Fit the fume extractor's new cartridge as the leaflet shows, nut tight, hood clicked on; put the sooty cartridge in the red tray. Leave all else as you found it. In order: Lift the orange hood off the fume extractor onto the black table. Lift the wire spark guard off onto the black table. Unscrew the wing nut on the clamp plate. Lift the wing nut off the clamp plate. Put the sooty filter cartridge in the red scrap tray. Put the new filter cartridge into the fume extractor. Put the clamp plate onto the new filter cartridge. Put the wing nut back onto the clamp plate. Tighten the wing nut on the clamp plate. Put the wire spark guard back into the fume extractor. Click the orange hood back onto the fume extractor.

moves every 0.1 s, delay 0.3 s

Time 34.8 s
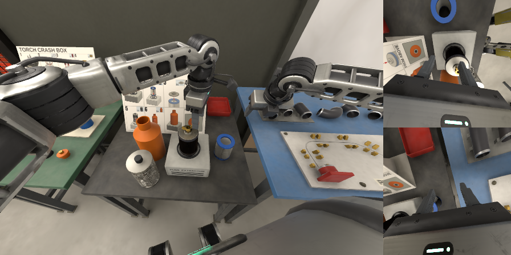C547 R562583345504591542599500490061e619531281 L505578332500600500464500407057e447528290 E483547

L480500502501512500500
L482500495500512500500
L489500487500513500500
L496500482500513500500
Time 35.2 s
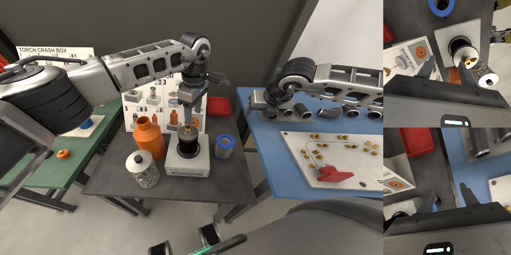C547 R562583345504591542599500490061e619531281 L499578336500600500447500415056e444528290 E483547

L503500478500513500500
L510500477499513500500
L517500479499512501500
L522499484499512500500
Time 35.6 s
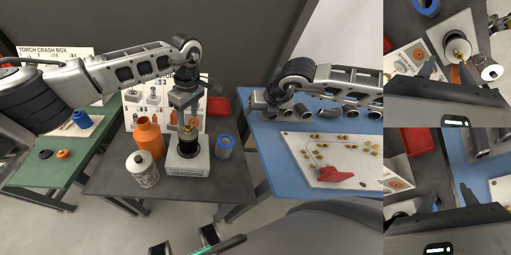C547 R562583345504591542599500490061e619531281 L497578329500600501432501427056e437528289 E483547

L523499491500513500500
L520500500500513500500
L516500507500512500500
L511500514500512500500
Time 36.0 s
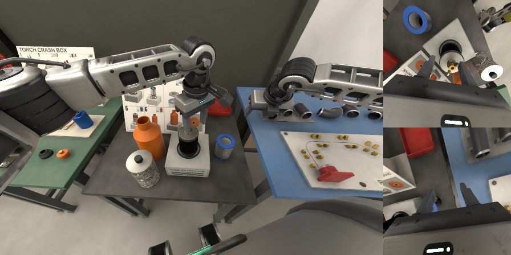C547 R562583345504591542599500490061e619531281 L505578323500600500420500440057e441528290 E483547

L503500518500512499500
L496500519500512500500
L489499516500513500500
L485499511500513500500
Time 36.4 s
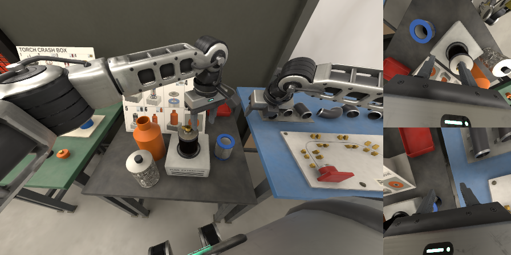C547 R562583345504591542599500490061e619531281 L509578328500600500409500458057e448528290 E483547

L483500503500512500500
L483500494501512500500
L486500486501513500500
L489501479500513500500
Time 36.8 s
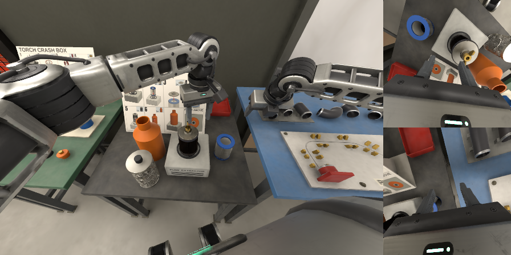C547 R562583345504591542599500490061e619531281 L504578332500600499404500473056e446528290 E483547

L496501475499513501500
L502500474499511501500
L508500478499507500500
L510500486
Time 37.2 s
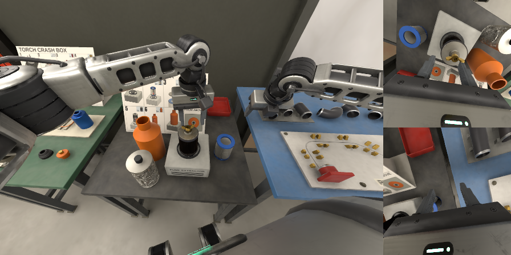C547 R562583345504591542599500490061e619531281 L500578324500600501400500492056e437528289 E483547

L508500494
L502500499
L493500504e496504500
L485500510
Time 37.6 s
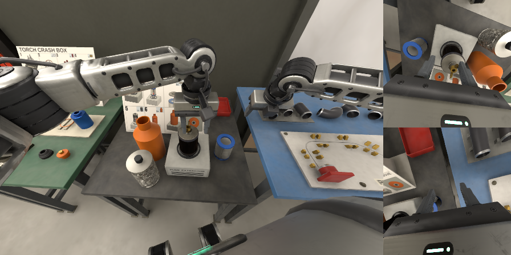C547 R562583345504591542599500490061e619531281 L503578318500600500400500499057e437528289 E483547

L484504513
L487508513
L493506508
hold
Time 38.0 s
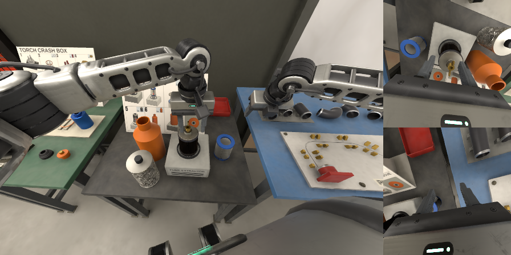C547 R562583345504591542599500490061e619531281 L498579322500600500400500498056e434530289 E483547

L500500501
hold
L500500500500500500460
L500500500500500500460
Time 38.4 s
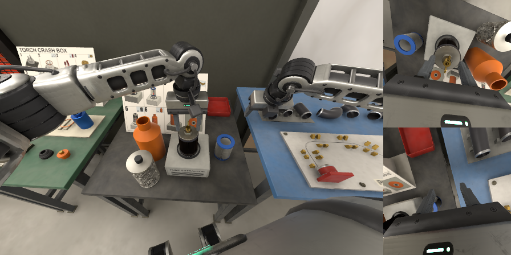C547 R562583345504591542599500490061e619531281 L497580324500600500400500498056e433531289 E483547

L500500500500500500461
hold
L501500500500496500500
L501500500500478500500
